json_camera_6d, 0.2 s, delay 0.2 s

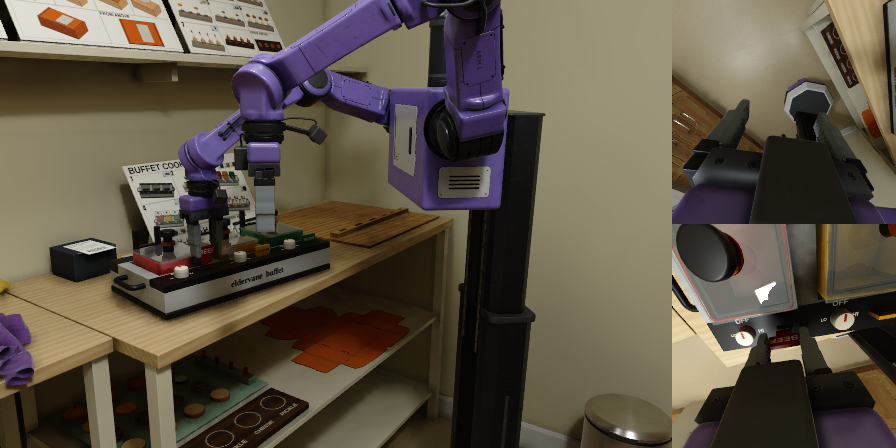R -287 55 1220, -1 97 24, 69 -17 70, 43. L -115 -12 898, -1 97 24, -12 -24 96, 94. Base. Camera 472, 1 -97 -24
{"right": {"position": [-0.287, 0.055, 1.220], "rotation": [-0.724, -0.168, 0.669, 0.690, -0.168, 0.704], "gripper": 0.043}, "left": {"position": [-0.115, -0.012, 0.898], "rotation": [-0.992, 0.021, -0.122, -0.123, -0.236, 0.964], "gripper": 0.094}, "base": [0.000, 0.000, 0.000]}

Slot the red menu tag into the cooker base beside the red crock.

{"right": {"position": [-0.286, 0.065, 1.224], "rotation": [-0.724, -0.168, 0.669, 0.690, -0.168, 0.705], "gripper": 0.033}, "left": {"position": [-0.115, -0.012, 0.898], "rotation": [-0.992, 0.021, -0.122, -0.123, -0.236, 0.964], "gripper": 0.094}, "base": [0.000, 0.000, 0.000]}
